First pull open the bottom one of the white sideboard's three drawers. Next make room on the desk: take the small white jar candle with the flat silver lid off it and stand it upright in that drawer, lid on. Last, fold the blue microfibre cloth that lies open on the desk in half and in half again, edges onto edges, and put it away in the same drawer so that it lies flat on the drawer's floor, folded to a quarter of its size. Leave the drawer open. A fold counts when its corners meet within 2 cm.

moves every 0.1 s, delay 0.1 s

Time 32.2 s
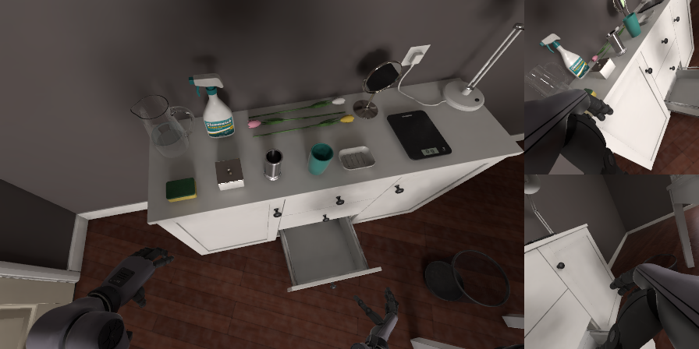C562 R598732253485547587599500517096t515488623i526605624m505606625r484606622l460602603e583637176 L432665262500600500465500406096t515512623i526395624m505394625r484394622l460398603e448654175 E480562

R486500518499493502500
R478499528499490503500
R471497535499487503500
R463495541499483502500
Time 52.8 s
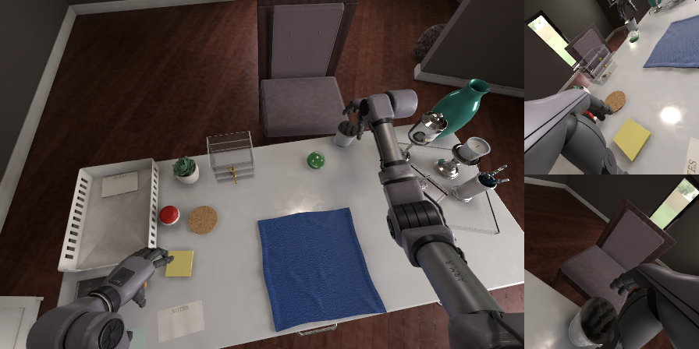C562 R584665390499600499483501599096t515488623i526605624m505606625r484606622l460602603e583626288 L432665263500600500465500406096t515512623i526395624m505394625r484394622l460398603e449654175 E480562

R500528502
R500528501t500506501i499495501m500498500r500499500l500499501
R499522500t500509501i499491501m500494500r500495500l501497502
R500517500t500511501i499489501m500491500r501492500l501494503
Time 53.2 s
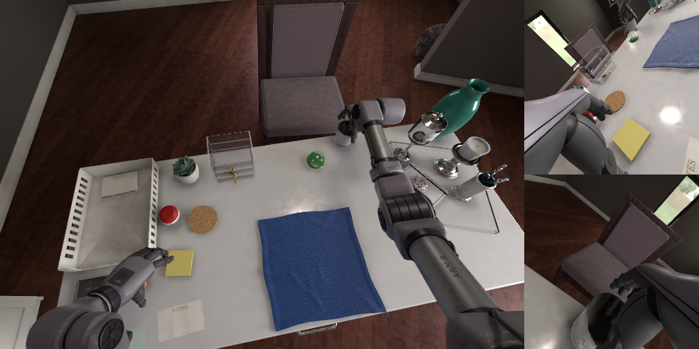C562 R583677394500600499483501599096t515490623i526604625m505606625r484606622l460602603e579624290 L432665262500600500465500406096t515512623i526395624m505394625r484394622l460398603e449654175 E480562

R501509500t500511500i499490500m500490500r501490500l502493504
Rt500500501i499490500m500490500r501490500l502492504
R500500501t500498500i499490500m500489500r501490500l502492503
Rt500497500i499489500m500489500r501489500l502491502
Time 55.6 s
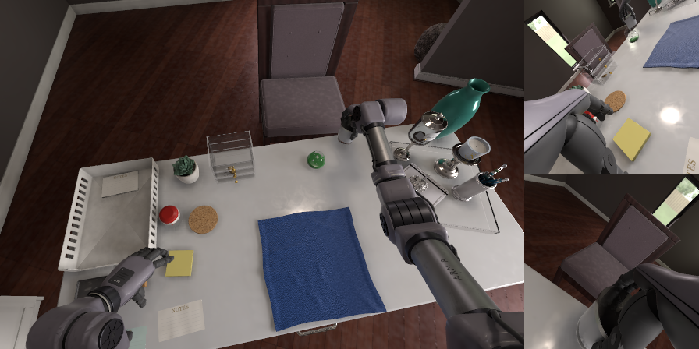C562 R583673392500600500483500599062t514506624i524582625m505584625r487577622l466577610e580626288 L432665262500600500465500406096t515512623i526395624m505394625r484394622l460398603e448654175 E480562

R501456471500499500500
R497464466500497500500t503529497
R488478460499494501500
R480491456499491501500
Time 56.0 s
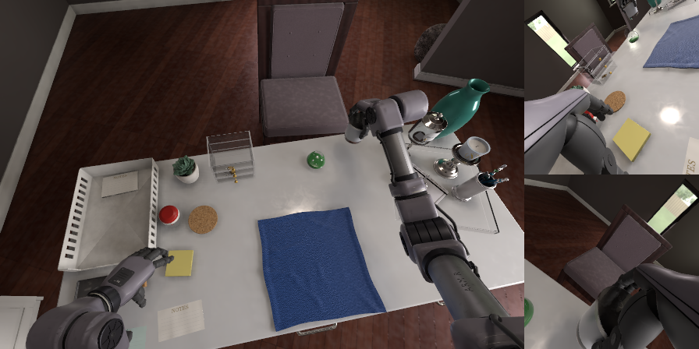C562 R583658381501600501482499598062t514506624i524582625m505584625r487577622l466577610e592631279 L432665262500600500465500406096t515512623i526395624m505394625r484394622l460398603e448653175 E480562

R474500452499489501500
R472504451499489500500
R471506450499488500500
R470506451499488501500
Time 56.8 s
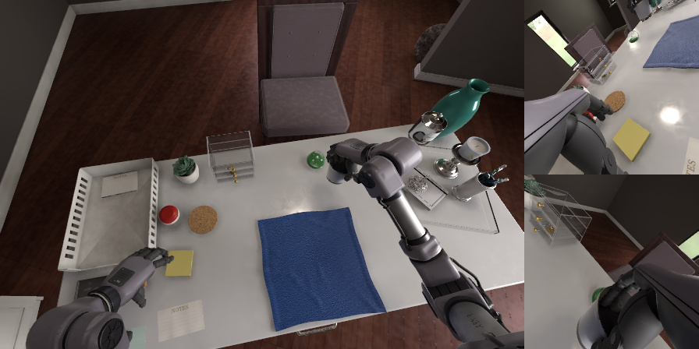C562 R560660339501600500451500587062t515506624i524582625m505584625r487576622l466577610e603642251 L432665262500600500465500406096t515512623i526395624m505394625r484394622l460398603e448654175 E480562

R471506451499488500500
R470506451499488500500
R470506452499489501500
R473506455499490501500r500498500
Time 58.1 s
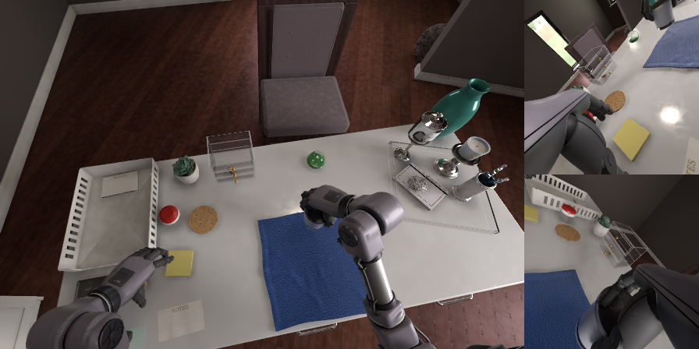C562 R540665306500600500430500571062t515506624i524582625m505584625r487576622l466577610e577654221 L432665262500600500465500406096t515512623i526395624m505394625r484394622l460398603e449654175 E480562

B494521518
B492529526
B489537534
B487544541
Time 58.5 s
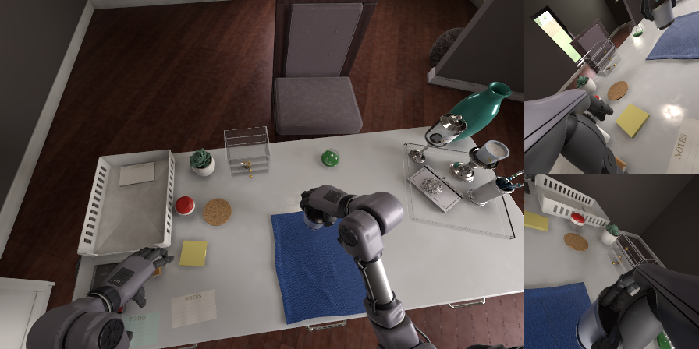C562 R540665306500600500430500571062t515506624i524582625m505584625r487576622l466577610e579654221 L432665262500600500465500406096t515512623i526395624m505394625r484394622l460398603e450654177 E480562

B484550547
B482556552
B481562557
B480565560
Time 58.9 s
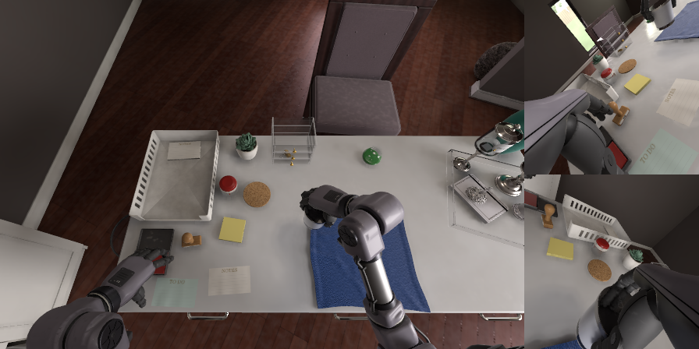C562 R540665306500600500430500571062t515506624i524582625m505584625r487576622l466577610e576654221 L432665263500600500465500406096t515512623i526395624m505394625r484394622l460398603e448654174 E480562

B478568563
B477569564
B477570565
B477570566
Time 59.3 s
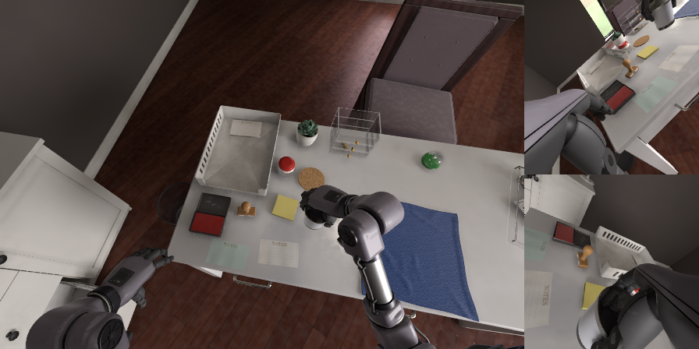C562 R540665306500600500430500571062t515506624i524582625m505584625r487576622l466577610e580654222 L432665263500600500465500406096t515512623i526395624m505394625r484394622l460398603e451653178 E480562

B478568563
B478566562
B480562558
B482558554
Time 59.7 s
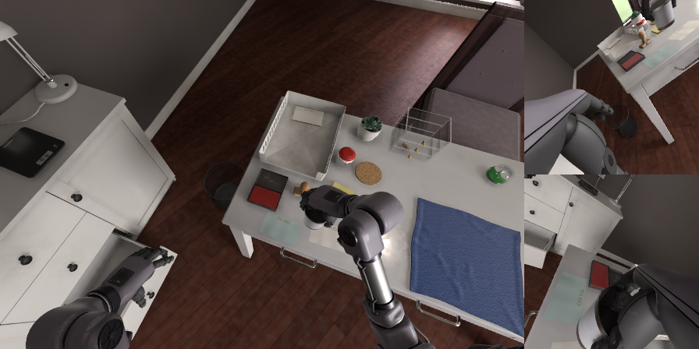C562 R540665305500600500430500571062t515506624i524582625m505584625r487576622l466577610e580654222 L432665262500600500465500406096t515512623i526395624m505394625r484394622l460398603e451653178 E480562

B483554550
B485547543
B488540537
B491533530
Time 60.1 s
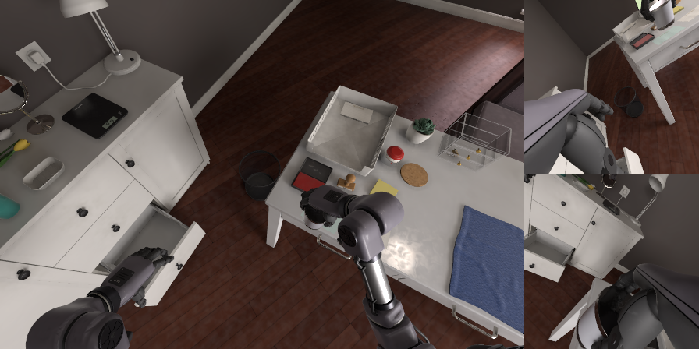C562 R540665305500600500430500571062t515506624i524582625m505584625r487576622l466577610e579654222 L432665262500600500465500406096t515512623i526395624m505394625r484394622l460398603e450653177 E480562

B493524523
Rt501529497m500487497r500499500 B495516515
B498508507
B502505504
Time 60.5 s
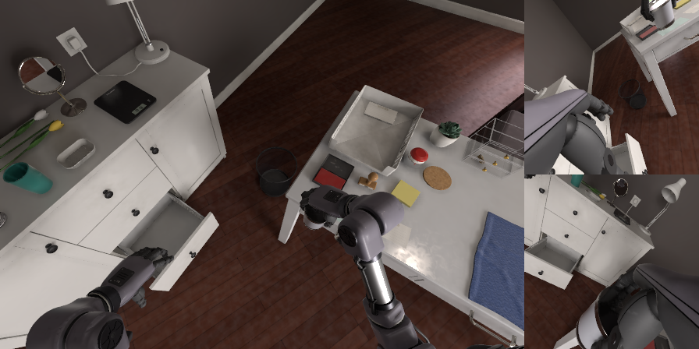C562 R540665305500600500430500571062t515506624i524582625m505584625r487577622l466577610e577654221 L432665262500600500465500406096t515512623i526395624m505394625r484394622l460398603e449653175 E480562

B506508507
B511516514
B515524521
B520532527
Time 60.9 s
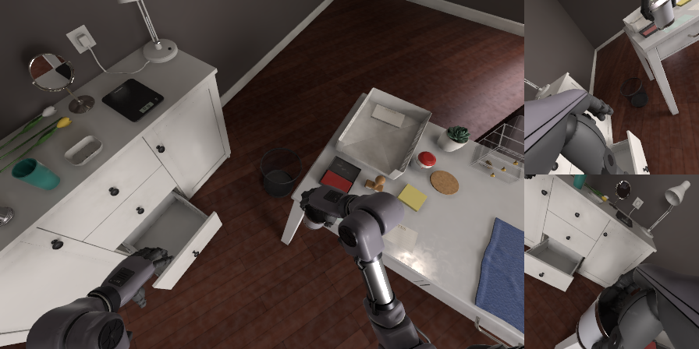C562 R540665305500600500430500571062t514506624i524582625m505584625r487577622l466577610e578654220 L433665262500600500465500406096t515512623i526395624m505394625r484394622l460398603e449654175 E480562

B524539532
B527544536
B530549541
B532553545
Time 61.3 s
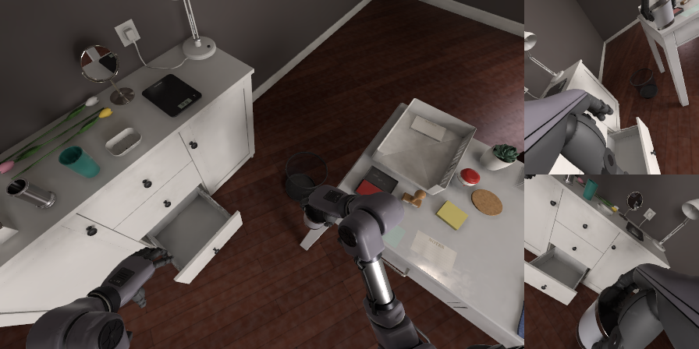C562 R540665306500600500430500571062t514506624i524582625m505584625r487577622l466577610e580654220 L432665262500600500465500406096t515512623i526395624m505394625r484394622l460398603e451654175 E480562

B535558549
B536562551
B537564553
B537563553
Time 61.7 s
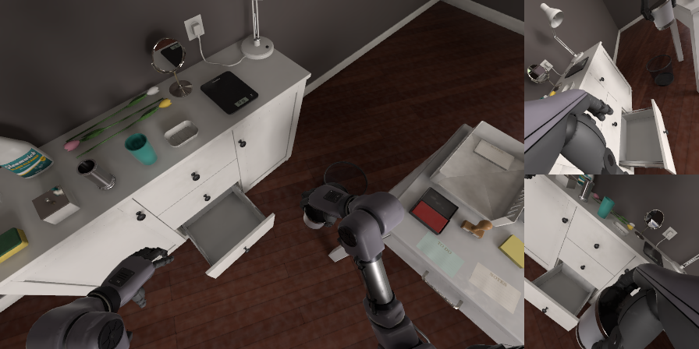C562 R540665306500600500430500571062t514506624i524582625m505584625r487577622l466577610e581654219 L432665263500600500465500406096t515512623i526395624m505394625r484394622l460398603e452654175 E480562

B538563553
B537562551
Rt503529498i499479497r499498500 B536560550
B533556547
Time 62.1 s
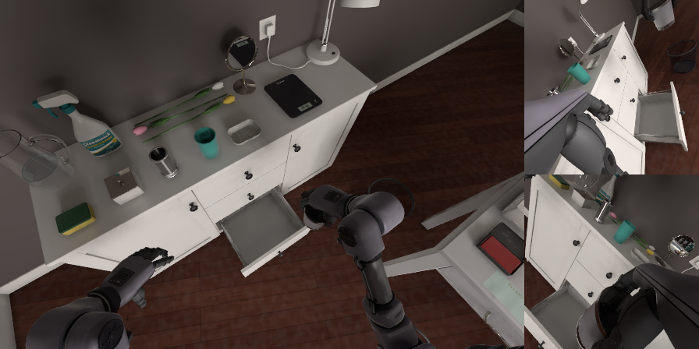C562 R540665306500600500430500571062t514506624i524582625m505584625r487577622l466577610e580654219 L432665263500600500465500406096t515512623i526395624m505394625r484394622l460398603e452654175 E480562

B531552544
B529548540
B526543536
B522536531
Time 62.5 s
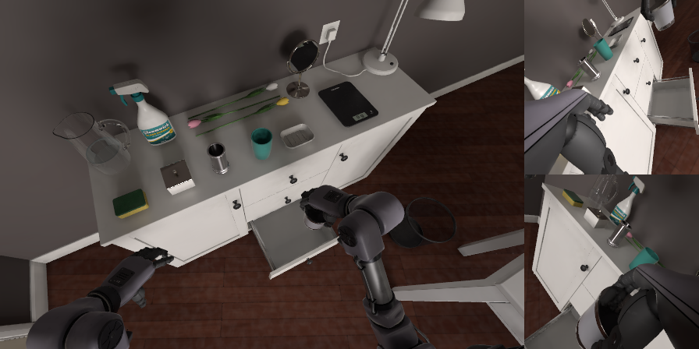C562 R540665306500600500430500571062t515506625i524582626m505584625r487577622l466577610e579654220 L432665262500600500465500406096t515512623i526395624m505394625r484394622l460398603e451653175 E480562

B519530526
B515523520
B510515513
B505507506
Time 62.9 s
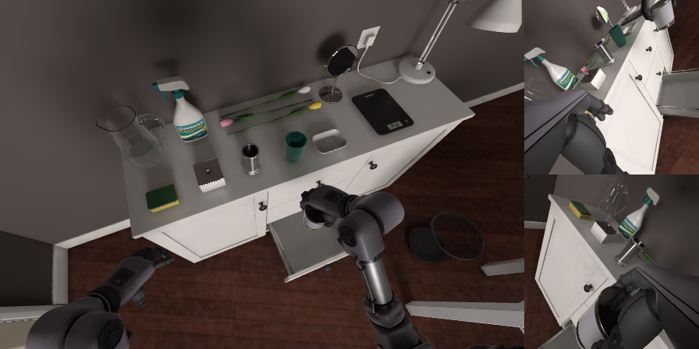C562 R540665306500600500430500571062t515506625i524582626m505584625r487577622l466577610e578654221 L432665263500600500465500406096t515512623i526395624m505394625r484394622l460398603e449654174 E480562

Rr499499500
hold
hold
hold
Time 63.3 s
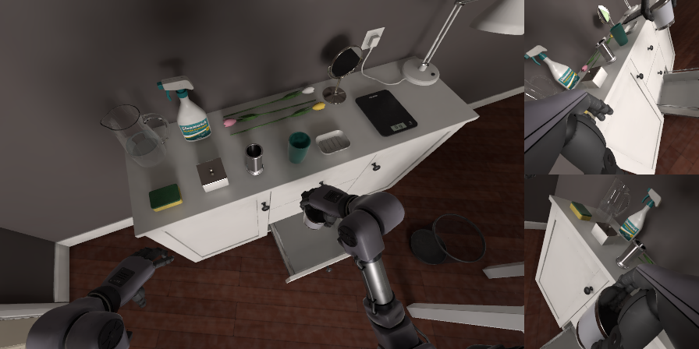C562 R540665305500600500430500571062t515506625i524582626m505584625r487577622l466577610e576654221 L432665262500600500465500406096t515512623i526395624m505394625r484394622l460398603e448654175 E480562

hold
R500500500 L500501500
R500502500e500504501 L500504500e500504500
R500506500e500508501 L500507500e500508500
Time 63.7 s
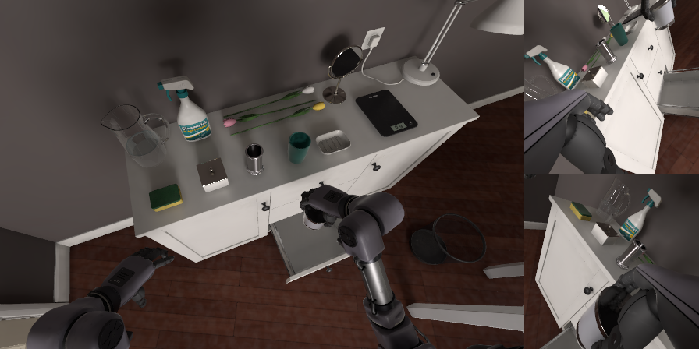C562 R540665305500600500430500571062t515506625i524582626m505584625r487577622l466577610e577654221 L432665262500600500465500406096t515512623i526395624m505394625r484394622l460398603e448653175 E480562

R500509501e500512502 L500510500e500512501
R500512501e500514501 L500513501e500514500
R500516500e500517501 L500518501e500518500
R500519500e500520500 L500520500e500520500
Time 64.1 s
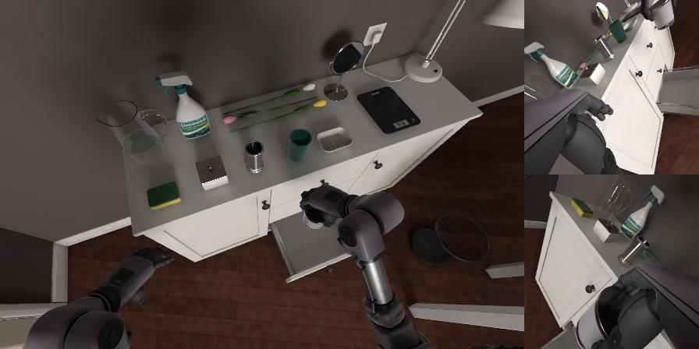C562 R540665306500600500430500571062t515506625i524582626m505584625r487577622l466577610e577653221 L432665262500600500465500406096t515512623i526395624m505394625r484394622l460398603e448653175 E480562

R500522500e500522500 L501523500e501522499
R500524500e500521499 L500525500e502521498
R500525500e500521498 L500527500e502521498
R500523500e500521499 L500524500e501521499
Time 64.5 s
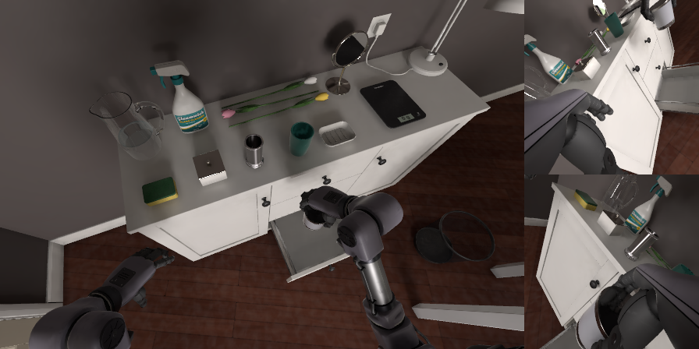C562 R540666305500600500430500571062t515506625i524582626m505584625r487577622l466577610e577653221 L432666262500600500465500406096t515512623i526395624m505394625r484394622l460398603e449652174 E480562

R500520501e500521501 L500521500e500522500
R500518501e500522502 L500520501e500521501
R500519501e500522501 L500521501e500522500
R500520500e500522501 L500522500e500522500
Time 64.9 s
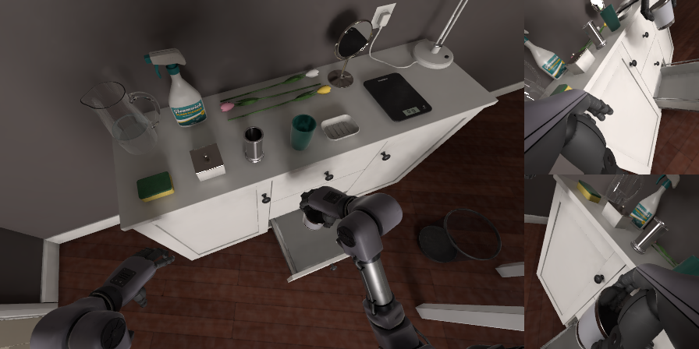C562 R540667306500600500430500571062t515506625i524582626m505584625r487577622l466577610e577654220 L432667262500600500465500406096t515512623i526395624m505394625r484394622l460398603e449653174 E480562

R500521500e500522500 L500522500e500522499
R500520500e500521501 L500521500e500521500
R500518500e500521501 L500520500e500521500
R500520500e500521501 L500521500e500521500
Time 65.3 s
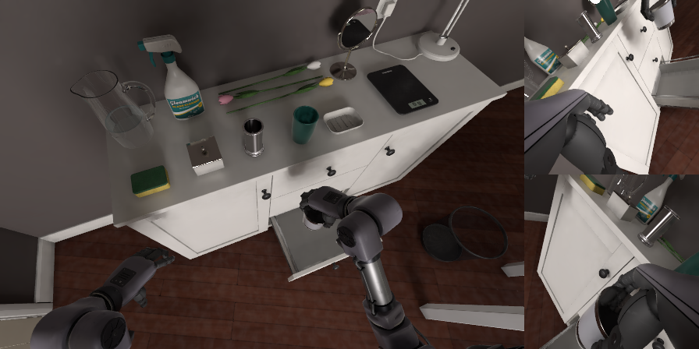C562 R540667305500600500430500571062t515506625i524582626m505584625r487577622l466577610e577653220 L432667262500600500465500406096t515512623i526395624m505394625r484394622l460398603e449652174 E480562

R500520500e500522501 L500521500e500522500
R500521500e500521501 L500522500e501522500
R500520501e500522501 L500522501e501522500
R500520501e500522501 L501521501e500522500
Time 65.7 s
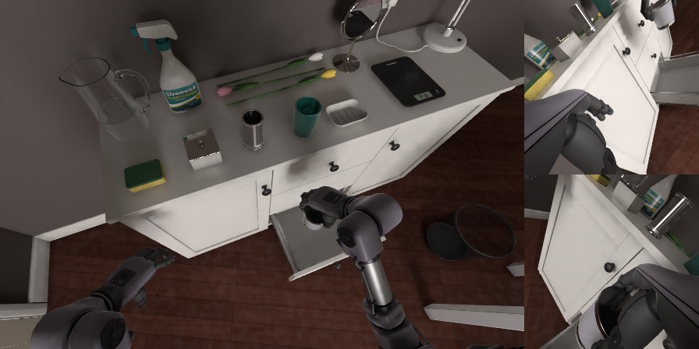C562 R540667305500600500430500571062t515506625i524582626m505584625r487577622l466577610e577653220 L432667262500600500465500406096t515512623i526395624m505394625r484394622l460398603e449652174 E480562

R500519501e500522501 L501521500e500522500
R500519500e500522501 L500521500e500522500
R500521500e500521500 L500522500e500521500
R500522500e500522500 L500522500e500522500
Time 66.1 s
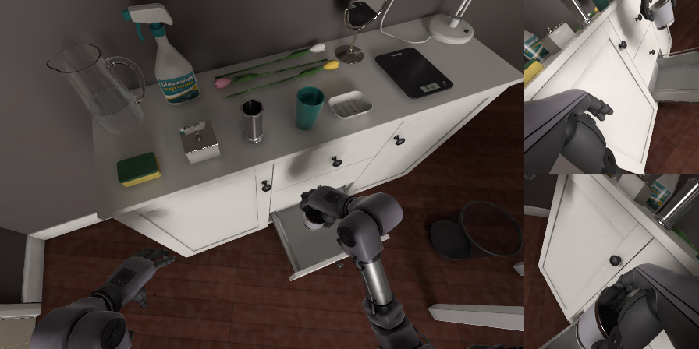C562 R540666305500600500430500571062t515506625i524582626m505584625r487577622l466577610e577653220 L432667262500600500465500406096t515512623i526395624m505394625r484394622l460398603e449652174 E480562

R500521500e500522501 L500522500e500522500
R500521500e500522501 L500522500e500522500
R500520501e500522501 L500522501e500522500
R500519501e500522502 L500521501e499522501
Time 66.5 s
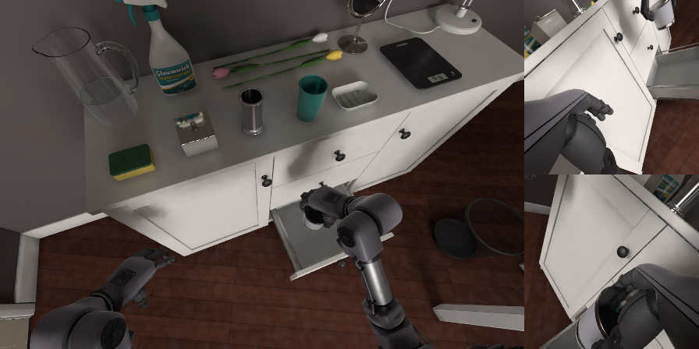C562 R540667305500600500430500571062t515506625i524582626m505584625r487577622l466577610e577653220 L432667262500600500465500406096t515512623i526395624m505394625r484394622l460398603e449652174 E480562

R500519500e500522501 L500521501e499522500
R500521500e500522500 L500522500e500522500
R500521500e500522501 L500522500e500522500
R500520500e500522501 L500521500e500522500
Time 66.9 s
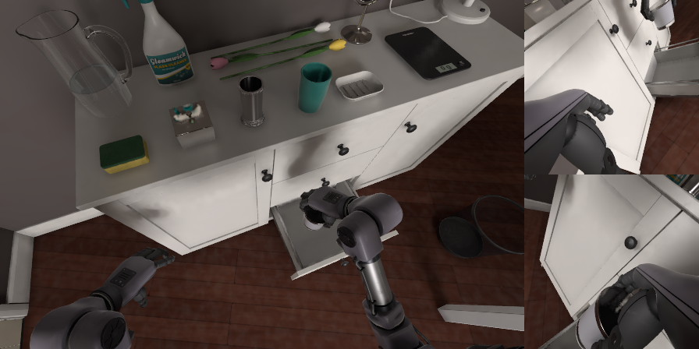C562 R540667305500600500430500571062t515506625i524582626m505584625r487577622l466577610e577653220 L432667262500600500465500406096t515512623i526395624m505394625r484394622l460398603e449652174 E480562

R500519501e500521501 L500521500e500521500
R500520501e500521501 L500521501e500521500
R500520500e500521501 L500521500e500521500
R500520500e500521500 L500521500e500521500
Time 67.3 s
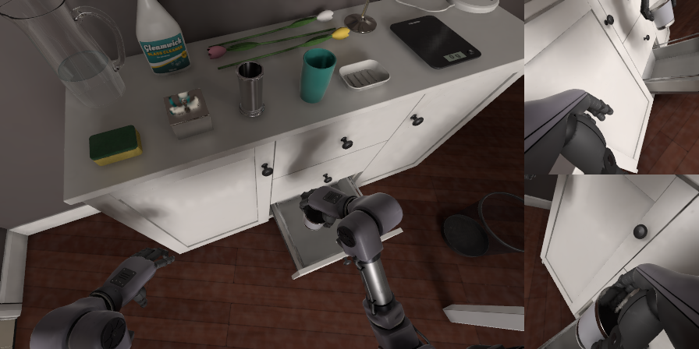C562 R540666306500600500430500571062t515506625i524582626m505584625r487577622l466577610e577653220 L432667262500600500465500406096t515512623i526395624m505394625r484394622l460398603e449653174 E480562

R500521500i499479497r499499499e500522500 L500522500e500522500
R500520500e500522501 L500521500e500522500
R500520500i499479497r499498499e500522501 L500521501e500522500
R500520501i499479497r499497500e500522501 L500522501e500522500
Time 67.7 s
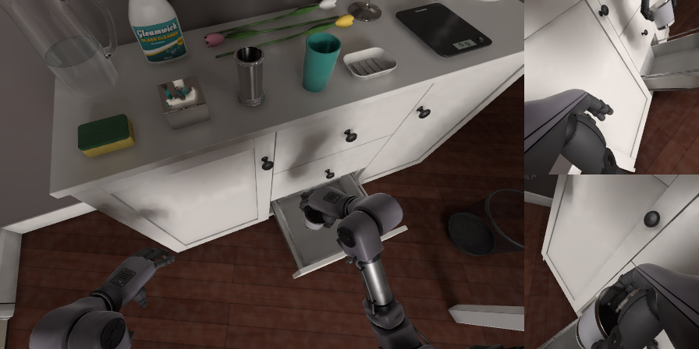C562 R540666305500600500430500571062t515506625i524582626m505584625r487577622l466577610e577653220 L432666262500600500465500406096t515512623i526395624m505394625r484394622l460398603e449652174 E480562

R500521501e500522501 L500522501e500522500
R500518501e500521502 L500520500e500521500
R500516500i499479497r499498500e500521503 L500517500e499521501
R500513500i499479497r499499500e500520504 L500514500e498520502
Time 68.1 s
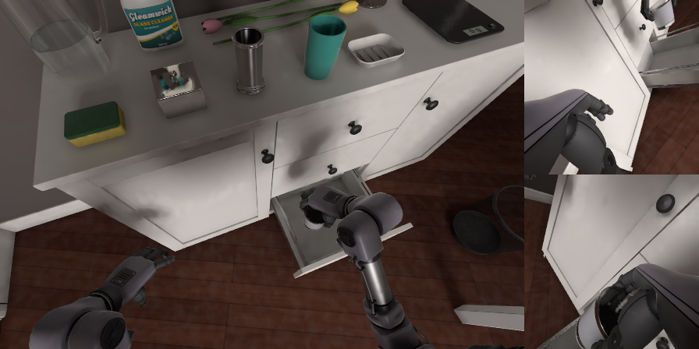C562 R540666306500600500430500571062t515506625i524582626m505584625r487577622l466577610e577654220 L432666262500600500465500406096t515512623i526395624m505394625r484394622l460398603e449653174 E480562

R500510500e500515503 L500510501e499515502
R500505501e500508501 L500506501e500508501
R501503501i499479497r499499500e500503500 L500504501e500503500
R501501500i499479497r499498500
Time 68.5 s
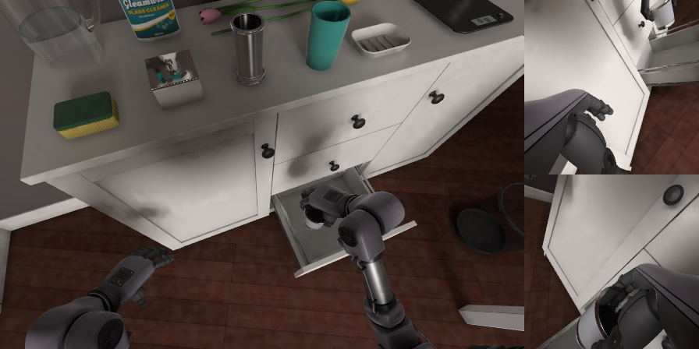C562 R540665306500600500430500571062t515506625i524582626m505584625r487577622l466577610e577654221 L432665262500600500465500406096t515512623i526395624m505394625r484394622l460398603e448653175 E480562

Ri499479497r499498500
R500499500i499479497r499499500
Ri499479497r499499500
Ri499479497r499499500
R500504503500501500500i499479497r499499499
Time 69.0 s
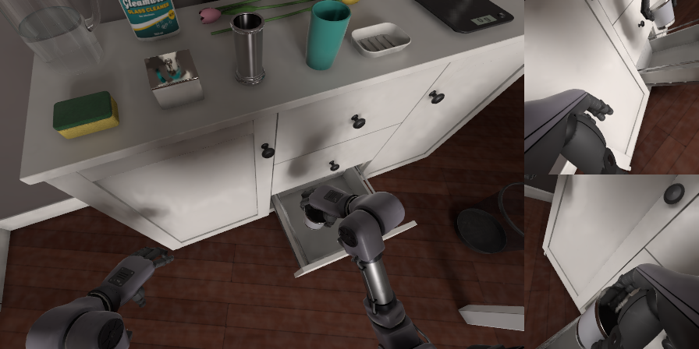C562 R540665305500600500430500571062t515506625i524582626m505584625r487577622l466577610e577654221 L432665263500600500465500406096t515512623i526395624m505394625r484394622l460398603e448654175 E480562

R501511506500502500500i499479497r499499499
R502523510500504500500i499479497r499498500
R503534515500506500500i499479497r499497500
R504543519500507500500i499479497r499497500
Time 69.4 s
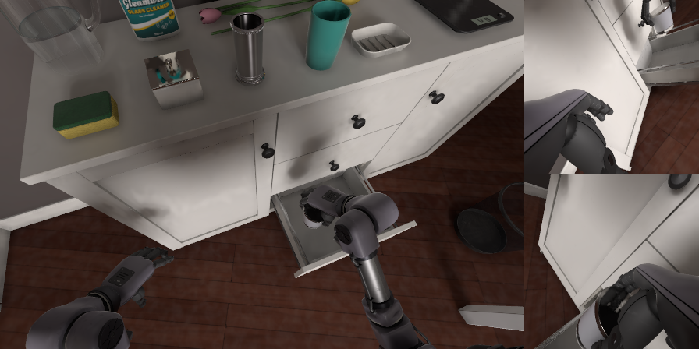C562 R541672308500600500433500574062t515506625i524582626m505584625r487577622l466577610e577654220 L432665263500600500465500406096t515512623i526395624m505394625r484394622l460398603e448654175 E480562

R504546521501508500500i499479497r499499500 L500500500
R505548522501509499500i499479497r499499500
R504547521501508499500i499479497r499499500
R503549518501507500500i499479497r499499500
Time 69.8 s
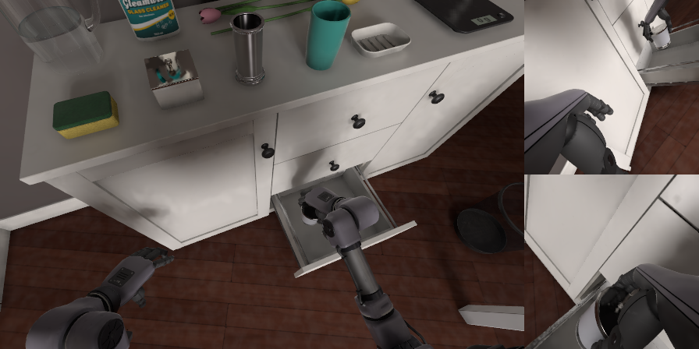C562 R542689316500600499440501580062t515506625i524582626m505584625r487577622l466577610e576654220 L432665262500600500465500406096t515512623i526395624m505394625r484394622l460398603e448654175 E480562

R502549515501505500500i499479497r499499500
R501550510501503500500i499479497r499499500
R500552507i499479497r499498500
R499552504i499479497r499498499
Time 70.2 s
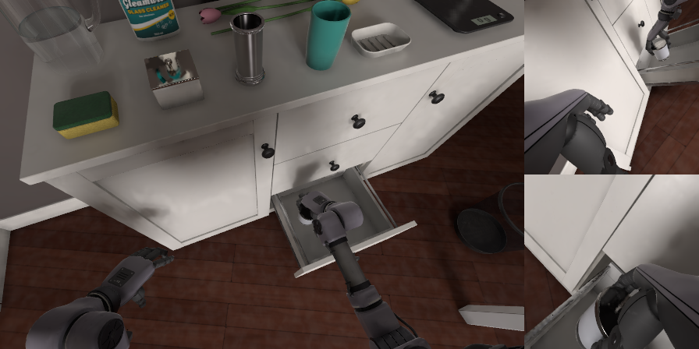C562 R543710322500600499446500584062t515506625i524582626m505584625r487577622l466577610e573655224 L432665262500600500465500406096t515512623i526395624m505394625r484394622l460398603e448654175 E480562

R498552504i499479497r499499499
R498547504i499479497r499499500
R499542504i499479497r499497500
R500531503i499479497r499497500
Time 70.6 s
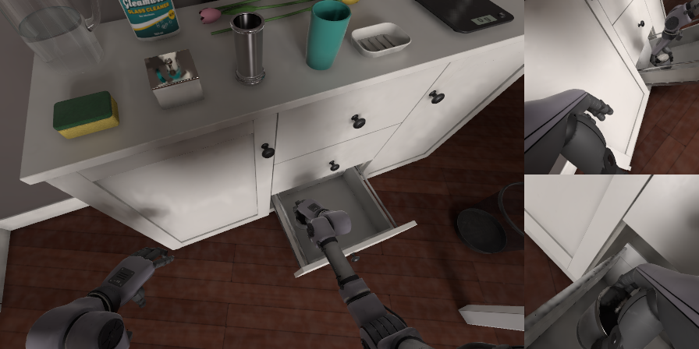C562 R543733323500600500446500584062t515506625i524582626m505584625r487577622l466577610e569655229 L432665262500600500465500406096t515512623i526395624m505394625r484394622l460398603e449654175 E480562

R500522502i499479497r499498500
R500515501i499479497r499499500
R500512500i499479497r499499500
R500509500i499479497r499499500
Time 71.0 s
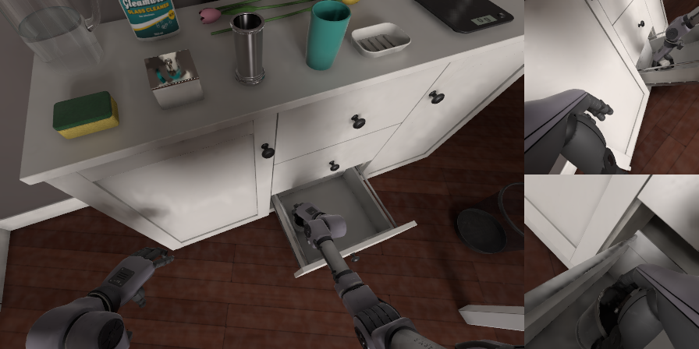C562 R543743324500600500446500584062t515506625i524582626m505584625r487577622l466577610e566655235 L432665262500600500465500406096t515512623i526395624m505394625r484394622l460398603e448654175 E480562

R500505501i499479497r499499500
R500502501i499479497r499499500
Ri499479497r499499500
Ri499479497r499499500
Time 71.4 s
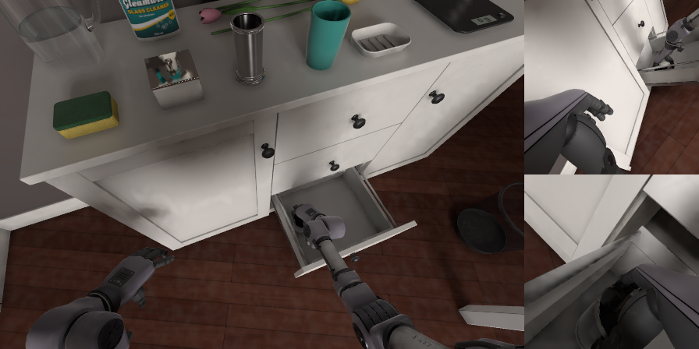C562 R543745324500600500446500584062t515506625i524582626m505584625r487577622l466577610e565654236 L432665262500600500465500406096t515512623i526395624m505394625r484394622l460398603e448654175 E480562

Ri499479497r499499500
Ri499479497r499499499
R500500501i499479497r499499499
R500502501i499479497r499498500
R500502501i499479497r499497500
Ri499479497r499497500
Ri499479497r499499500
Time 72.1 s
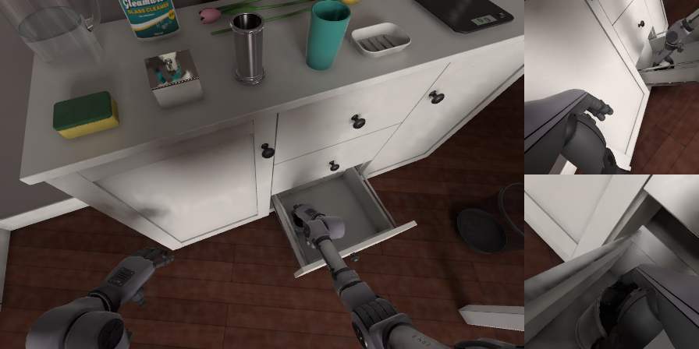C562 R543746324500600500446500584062t515506625i524582626m505584625r487577622l466577610e565654237 L432665262500600500465500406096t515512623i526395624m505394625r484394622l460398603e448653175 E480562

Ri499479497r498499500
R500502500t502526498i499481497m500489497r499499500
Rt501512500i500492499m500495499r499500500
R500501500t500499500i500501500m500500501
R500500501m500501500l500501500
Rr500501500
Rt500501500i500501500m500501499r500502500l500502500
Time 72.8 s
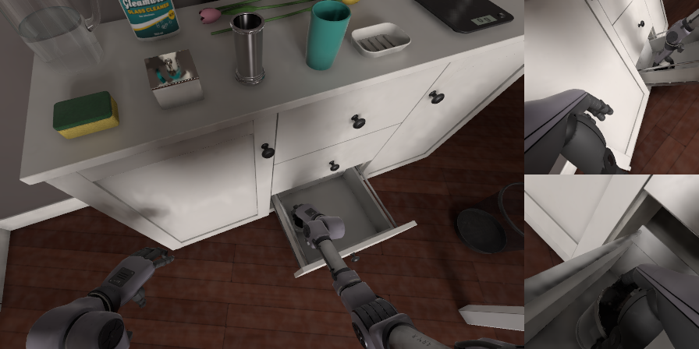C562 R543746324500600501446499584067t515503624i524583626m505585626r487577622l466578610e565654237 L432665262500600500465500406096t515512623i526395624m505394625r484394622l460398603e448654175 E480562

Rt500499500i500502500m500502500r500503500l499503500
Rt500496500i501507500m500507500r499507500l499506500
Rt500491500i501512500m500510500r499512500l498510499
R500496501t500488499i501513500m500511500r498517500l497513497
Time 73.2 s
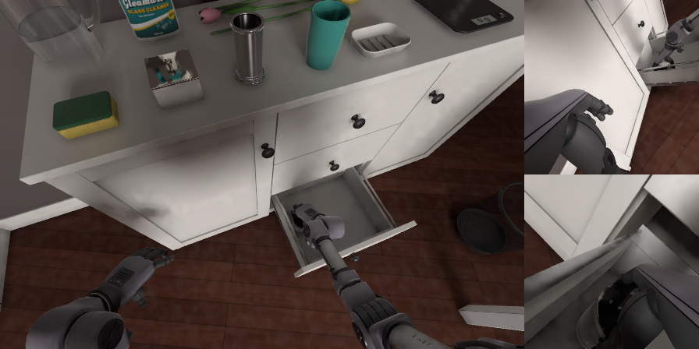C562 R543746324500600500446500584072t515501624i524586626m505588625r486581622l465581610e565654237 L432665262500600500465500406096t515512623i526395624m505394625r484394622l460398603e448654175 E480562

R500491500t500487497i501512499m500511500r498517500l497513496
R500483500t500492498i501506500m500510500r499514500l498511496
R500473500t500498500i501506499m500507500l498507497
R500465499r500505499l499504498
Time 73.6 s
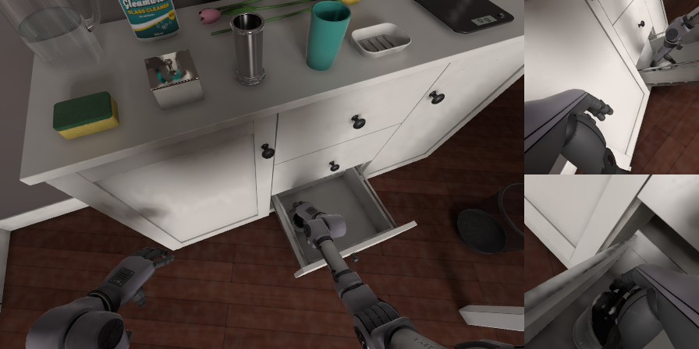C562 R543742324500600500446500584096t515486622i526602625m505603625r484602622l461598605e566655235 L432665262500600500465500406096t515512623i526395624m505394625r484394622l460398603e448654175 E480562

R500460499
R501456498
R501451497
R502449495
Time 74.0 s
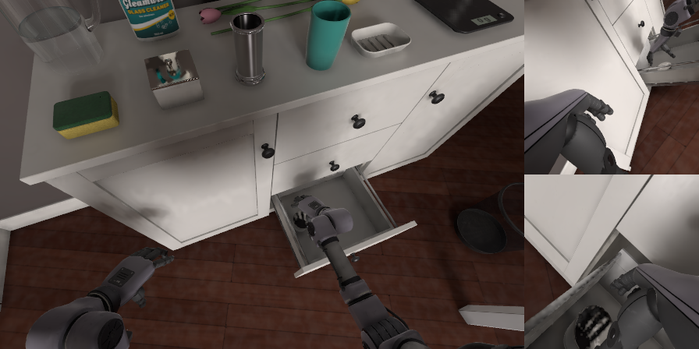C562 R543726324500600501446500584096t515487623i526605624m505606625r484606621l460602603e569655228 L432665262500600500465500406096t515512623i526395624m505394625r484394622l460398603e448654175 E480562

R502449494
R500448490499496500500
R497449486499492500500
R495452480499488500500
